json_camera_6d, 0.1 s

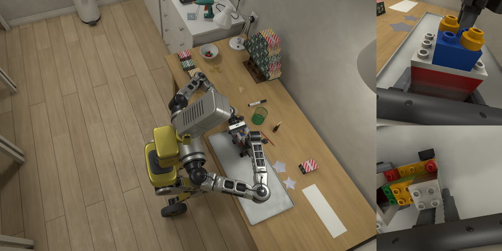R 339 161 1510, -3 48 87, 38 81 -44, 14. L 335 102 1567, 36 92 -15, -92 33 -20, 64. Base. Camera 1454, 2 -48 -88
{"right": {"position": [0.339, 0.161, 1.510], "rotation": [0.924, -0.322, 0.205, 0.381, 0.814, -0.439], "gripper": 0.014}, "left": {"position": [0.335, 0.102, 1.567], "rotation": [0.133, -0.209, -0.969, -0.923, 0.329, -0.198], "gripper": 0.064}, "base": [0.000, 0.000, 0.000]}

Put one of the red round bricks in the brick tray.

{"right": {"position": [0.338, 0.158, 1.503], "rotation": [0.924, -0.322, 0.205, 0.381, 0.813, -0.439], "gripper": 0.000}, "left": {"position": [0.336, 0.102, 1.567], "rotation": [0.134, -0.208, -0.969, -0.923, 0.329, -0.198], "gripper": 0.053}, "base": [0.000, 0.000, 0.000]}
